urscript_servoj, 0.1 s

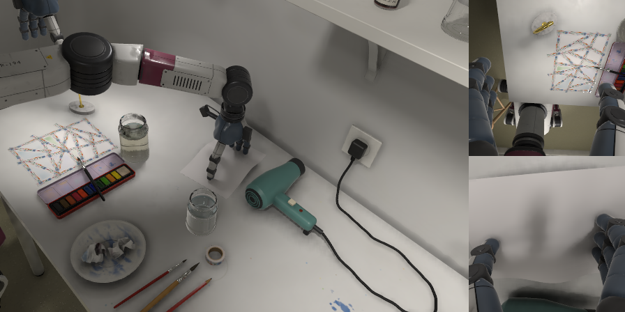R joints 117 2 -76 41 -101 80 126, 762 -468 756, 1 0 -100, 98 21 1, 119, tips 0 -71 145, 23 66 147, 0 66 147, -23 67 147. L joints 147 7 84 94 119 86 -6, 526 -56 973, 0 0 -100, 0 -100 0, 126, tips 0 76 145, 23 -74 147, 0 -74 147, -23 -74 147. Torso joints 68. Camera 174 -947 1481, 58 45 -68, 69 -71 13
servoj([2.0464, 0.0297, -1.3194, 0.7189, -1.7587, 1.3997, 2.1953]) # right
rq_move(14) # right
set_thumb([0.000, -0.071, 0.145]) # right
set_index([0.023, 0.066, 0.147]) # right
set_middle([0.000, 0.066, 0.147]) # right
set_ring([-0.023, 0.067, 0.147]) # right
servoj([2.5702, 0.1296, 1.4593, 1.6390, 2.0855, 1.5030, -0.1078]) # left
rq_move(0) # left
set_thumb([0.000, 0.076, 0.145]) # left
set_index([0.023, -0.074, 0.147]) # left
set_middle([0.000, -0.074, 0.147]) # left
set_ring([-0.023, -0.074, 0.147]) # left
set_torso([0.068])

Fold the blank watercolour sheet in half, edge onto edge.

servoj([2.0287, 0.0436, -1.3111, 0.6931, -1.7517, 1.3894, 2.2059]) # right
rq_move(133) # right
set_thumb([0.000, -0.031, 0.149]) # right
set_index([0.023, 0.047, 0.150]) # right
set_middle([0.000, 0.047, 0.150]) # right
set_ring([-0.023, 0.049, 0.150]) # right
servoj([2.5738, 0.1220, 1.4609, 1.6244, 2.0864, 1.5099, -0.1132]) # left
set_torso([0.066])
